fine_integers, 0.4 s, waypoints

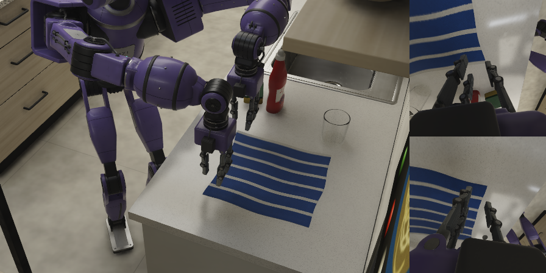R 682 97 76, 0 -1 -100, -69 -72 0, 38. L 510 261 88, -1 1 -100, -68 -73 0, 38. Camera 1619 -305 1068, -71 28 -65, 37 93 0
68173,9739,7561,29123,-11637,50,3796,51046,26148,8814,-29198,11523,123,3797

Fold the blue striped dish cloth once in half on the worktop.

68144,9665,7579,29234,-11550,51,3794,51274,25812,7580,-29210,11545,-5,3797
